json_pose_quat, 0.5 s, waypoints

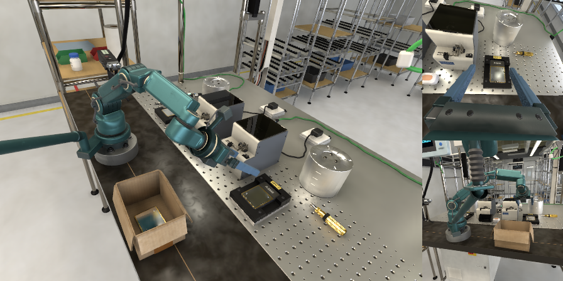R 443 -111 155, 62 48 -63, 66 -74 9, 80. Camera 418 -604 578, -11 80 -60, 98 19 8
{"arm": {"position": [0.443, -0.111, 0.155], "rotation": [0.117, -0.837, -0.338, -0.415], "gripper": 0.080}}

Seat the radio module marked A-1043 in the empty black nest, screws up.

{"done": true}
